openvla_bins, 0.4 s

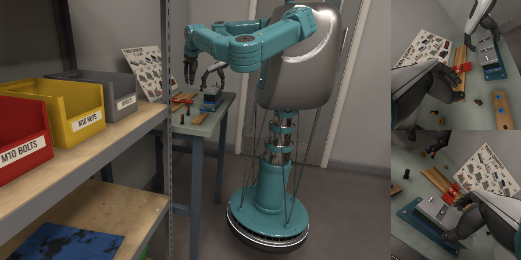R 92 -223 1247, -3 92 39, -96 -13 26, 74, tips 15 2 125, 24 91 126, 7 91 126. L -22 -216 1083, -3 93 36, 29 35 -89, 21, tips 15 -29 125, 23 -64 126, 6 -65 126. Base. Camera 1210, 3 -93 -37

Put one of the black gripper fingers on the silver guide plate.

124 98 125 128 128 128 239 128 123 128 128 133 128 128 133 128 128 128 128 128 128 128 56 128 128 128 128 128 128 128 128 128 128 128 128
